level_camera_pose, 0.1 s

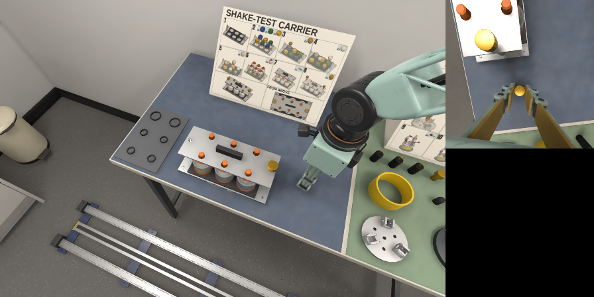R 252 650 283, 0 100 0, 61 0 79, 28. Base. Camera 680, 0 86 52, 100 0 0
R563663321500600500561500579028 B500500500

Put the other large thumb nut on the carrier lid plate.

R563659321500600500561500579000
